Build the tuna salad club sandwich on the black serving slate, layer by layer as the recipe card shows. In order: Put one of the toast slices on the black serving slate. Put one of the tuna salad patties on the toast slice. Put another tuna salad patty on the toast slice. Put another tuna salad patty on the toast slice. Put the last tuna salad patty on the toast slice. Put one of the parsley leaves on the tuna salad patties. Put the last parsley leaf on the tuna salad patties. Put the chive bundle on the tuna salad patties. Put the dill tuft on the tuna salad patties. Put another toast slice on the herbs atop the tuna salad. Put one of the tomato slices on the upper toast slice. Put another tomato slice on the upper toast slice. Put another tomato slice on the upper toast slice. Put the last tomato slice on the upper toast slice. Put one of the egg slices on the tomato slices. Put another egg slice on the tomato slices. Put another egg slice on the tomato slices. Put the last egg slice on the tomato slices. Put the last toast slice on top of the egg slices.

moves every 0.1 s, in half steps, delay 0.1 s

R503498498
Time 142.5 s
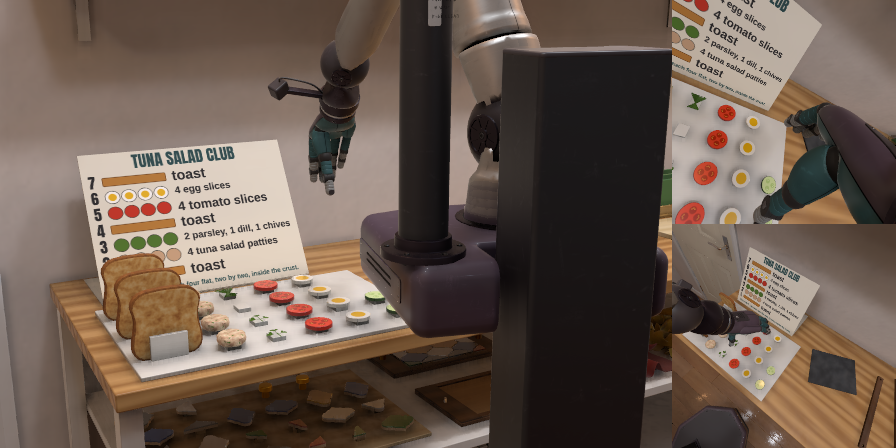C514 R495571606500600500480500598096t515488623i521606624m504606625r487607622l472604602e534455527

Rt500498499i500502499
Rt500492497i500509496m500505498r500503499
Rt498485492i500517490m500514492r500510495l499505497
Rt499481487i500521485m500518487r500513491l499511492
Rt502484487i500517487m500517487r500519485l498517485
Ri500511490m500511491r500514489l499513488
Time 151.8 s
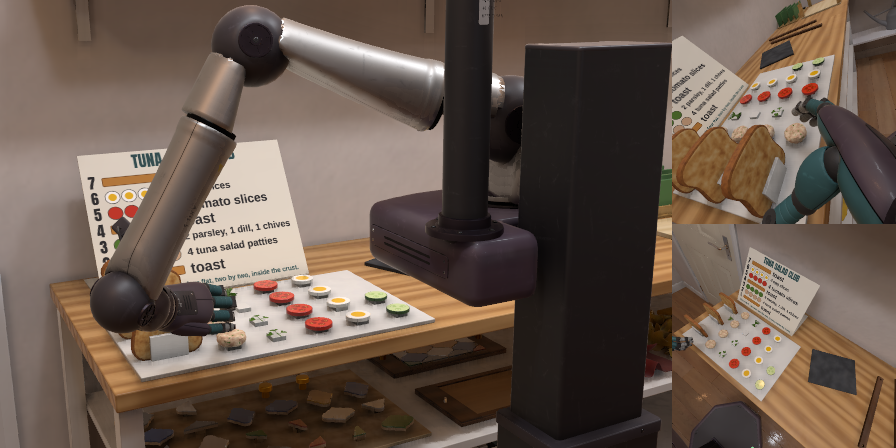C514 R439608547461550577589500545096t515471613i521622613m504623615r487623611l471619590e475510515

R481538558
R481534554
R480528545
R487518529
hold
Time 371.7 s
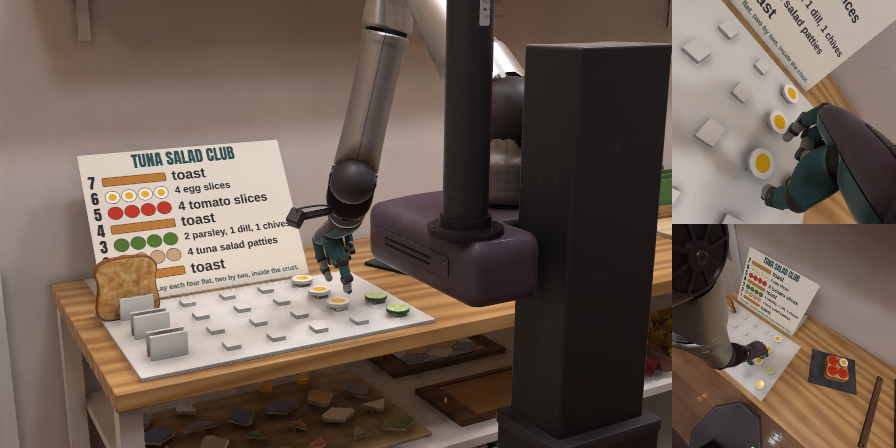C514 R500617610518598509455500589038t515510624i515583625m507543574r490540566l478539559e527481588

hold
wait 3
R503498501
R505498501
hold
hold
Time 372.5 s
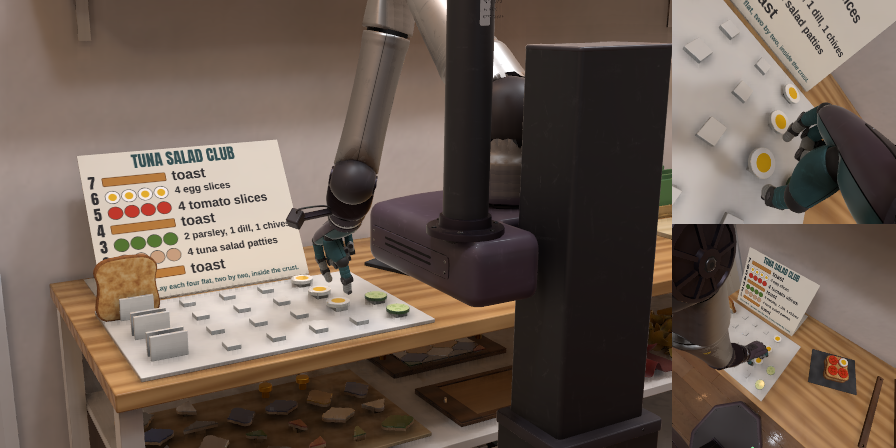C514 R501617610518598509455500589038t515510624i515583625m507543574r490540566l478539559e528481589

hold
hold
R502518499
R500538500
R500550500
R500546500
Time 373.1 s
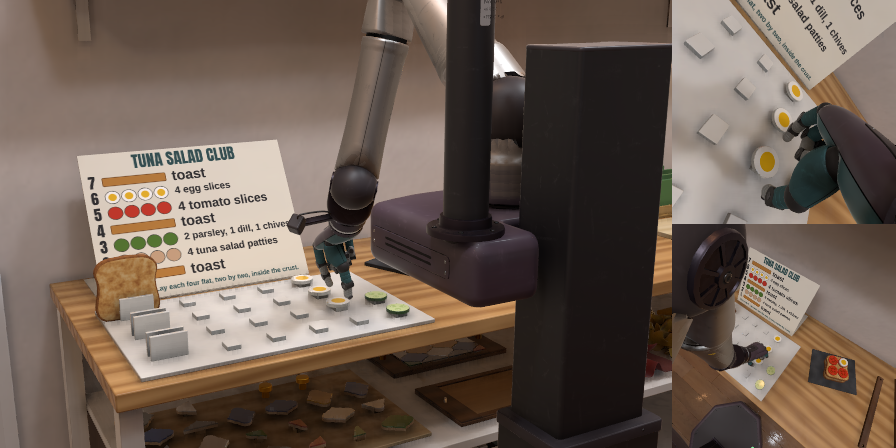C514 R500621610519598509455500589038t515510624i515583625m507543574r490540566l478539559e527483590

R502530499
R502514499503500501500
hold
hold
R503500498500500500500
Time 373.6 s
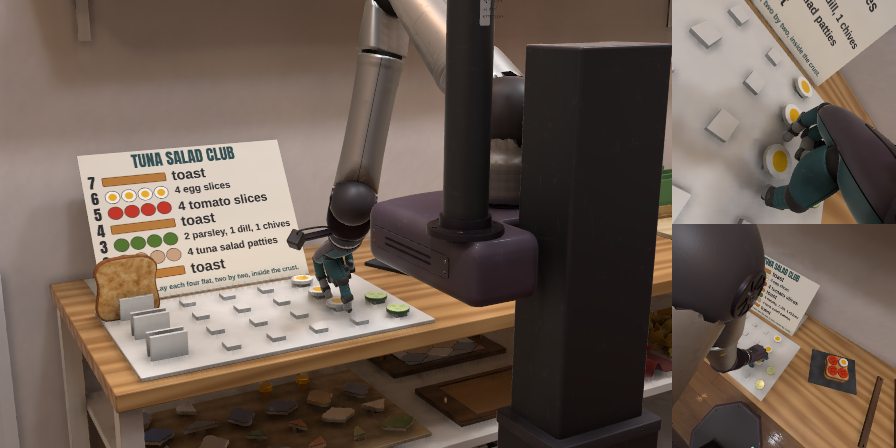C514 R500626610518598510455500589038t515510624i515583625m507543574r490540566l478539559e525490594

hold
Rt500512500i500488500
R503498501i500487500
Rt500511500i500488500
Rt500507500i500495500
Rt500499500i501498500
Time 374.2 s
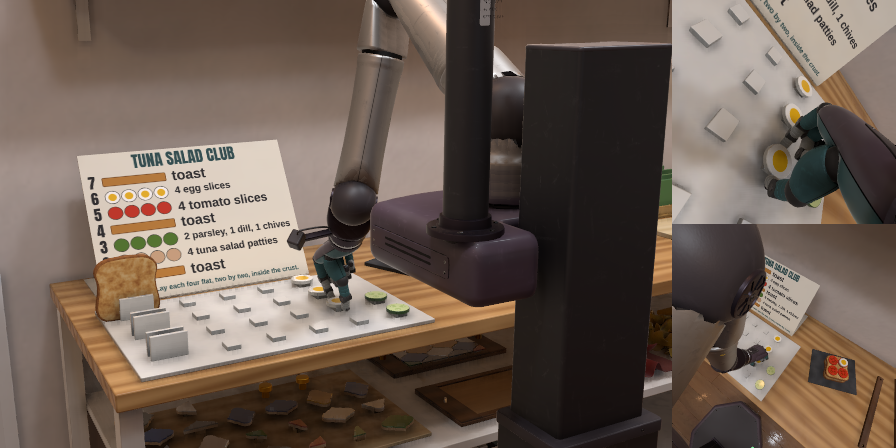C514 R500626611519598510455500589022t515520625i515572626m507543574r490540566l478539559e525490594

Rt500504499i501493499m500500498r500500499l501500499
Rt501508498i502489498m500500497r500500497l501500497
Rt501510498i501490498m500500497
Rt501513498i501488498m500500497r500500497l500500497
Ri501488497m500500497r500500497
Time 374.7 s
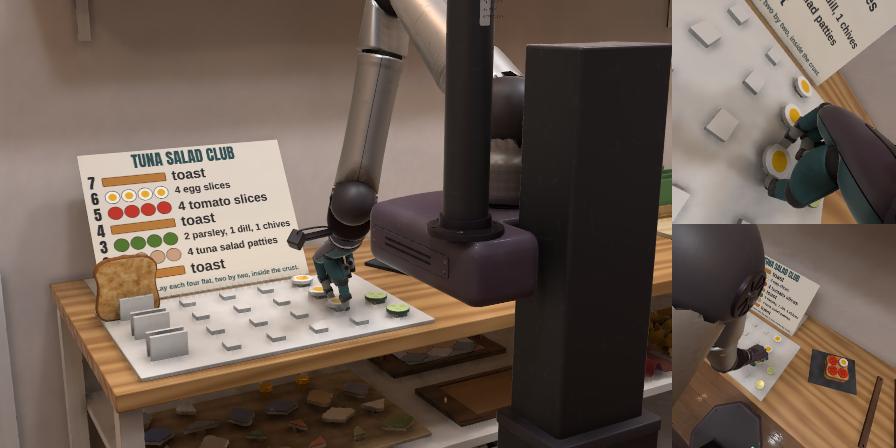C514 R500626611519598510455500589021t515520624i515570626m507543571r490540562l479540556e525490594

Rm500500497l500501498
Rm500500497r500500497l501501498
hold
Rm500500497r500501497l500501498
R503494501
R505474504
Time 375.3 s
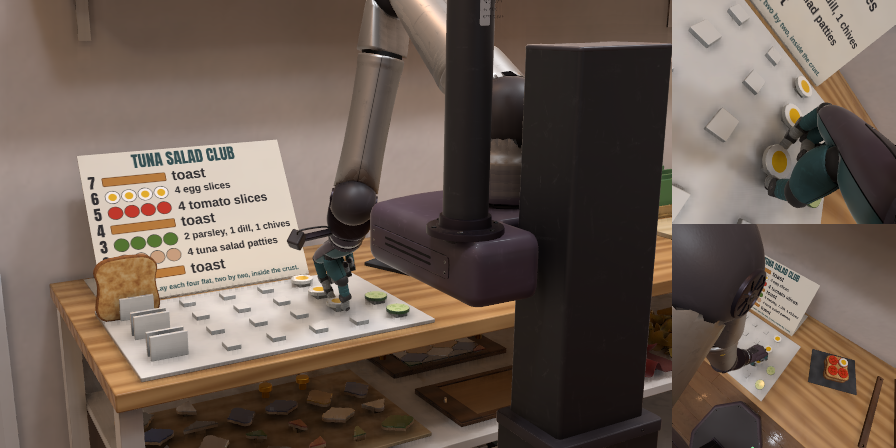C514 R500626611519598510455500589021t515520624i515570625m507543566r490540558l479541553e525490594

R509452511m500501498r499501499l500501499
R524438539500502500500
R540436569500504500500
R552446597t502512498m500501499r500502499e566452486
R556458608500504500500
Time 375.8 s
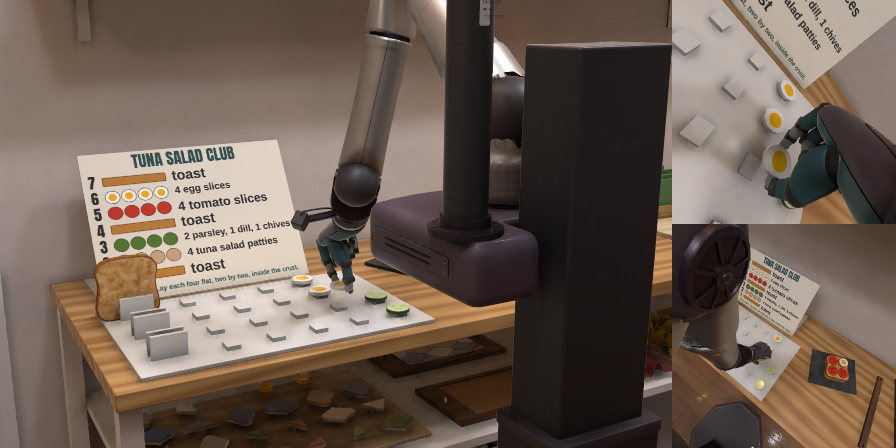C514 R504616618519598509456500590022t515520624i515570625m507544563r490542557l478542551e533479589

R561468613500506500500
R563476616500506500500
R564478618500506500500
R564478618
R562478617500506500500
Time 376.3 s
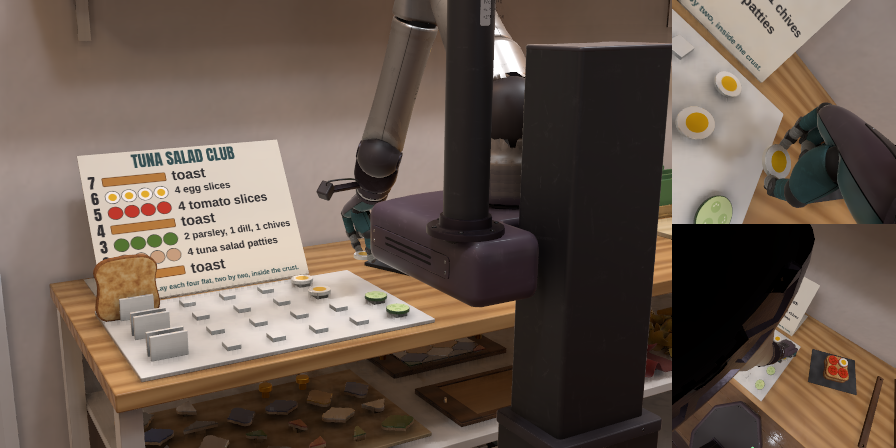C514 R516611641519598508459500591022t516520624i515570625m507545563r490543556l478542551e542477590

R558480619501506502500
R559484616501506502500
R562486614
R566484612500504500500
R567482614502506499500
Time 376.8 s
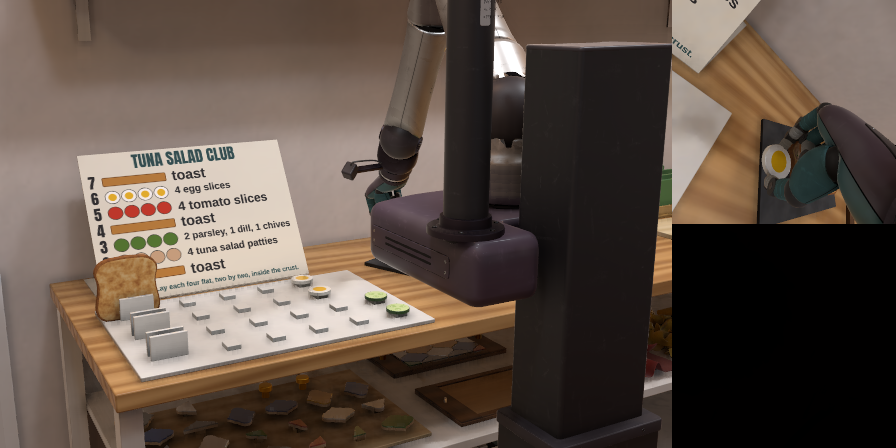C514 R529607666519598507462501593022t516520625i515570625m507545563r490543556l478542551e546481594

R564482613502506499500
R556488608
R547500589501504502500
R535512565t500513498i501489498
R520512537
